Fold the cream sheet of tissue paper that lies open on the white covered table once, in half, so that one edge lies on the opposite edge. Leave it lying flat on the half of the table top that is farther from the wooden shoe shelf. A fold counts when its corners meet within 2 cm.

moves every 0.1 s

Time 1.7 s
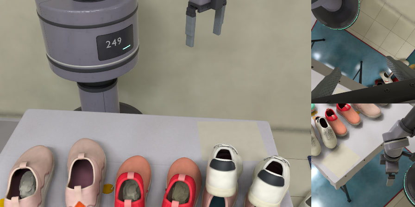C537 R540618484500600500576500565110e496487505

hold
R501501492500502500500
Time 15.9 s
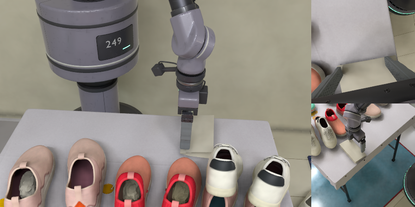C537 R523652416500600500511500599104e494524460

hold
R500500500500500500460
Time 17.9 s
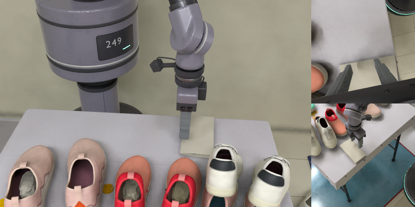C537 R522648416500600500511500599054e493521461

R499463500500500500540
R498456500501500501540
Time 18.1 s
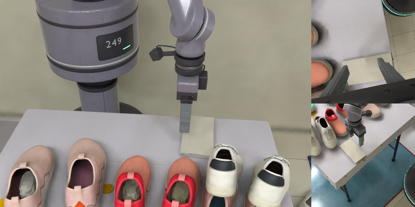C537 R522639416501600499511501599082e491516463

R498461500501500501539
R498473500
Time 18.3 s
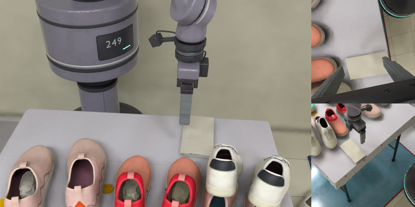C537 R521631416500600499511501599100e490510466

R499486501
hold
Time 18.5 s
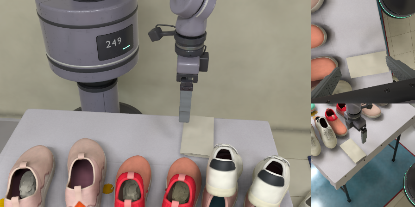C537 R521629416500600500511500599110e489508467

R500500500
hold
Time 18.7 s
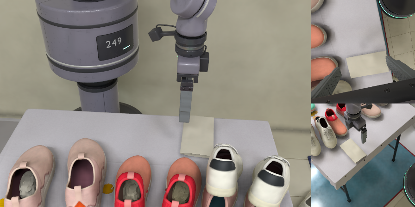C537 R521629416500600500511500599110e489508467

hold
hold
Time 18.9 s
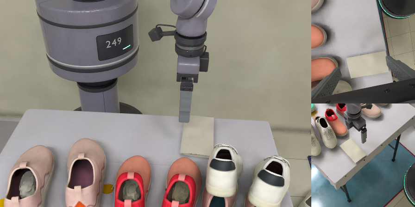C537 R521629416500600500511500599110e489508467

hold
hold
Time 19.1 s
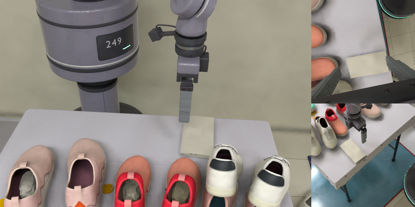C537 R521629416500600500511500599110e489508467

hold
hold
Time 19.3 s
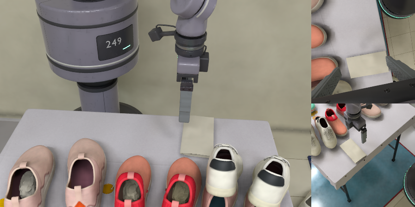C537 R521629416500600500511500599110e489508467

done
